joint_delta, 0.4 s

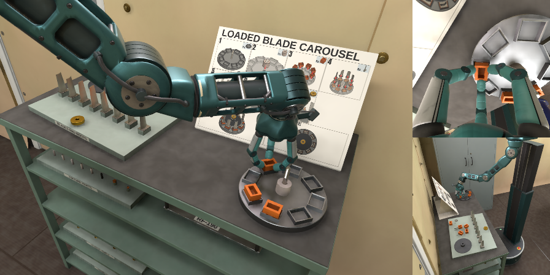R joints 57 34 53 38 -71 109, 417 -393 46, 2 0 -100, -99 -11 -2, 25, tips 0 -21 151, 19 11 151, -17 10 151. Torso joints 811. Base. Camera -165 -396 523, 77 22 -59, 30 -95 4

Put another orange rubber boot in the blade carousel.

R499503497500501501504t500497500i502501500m498501500
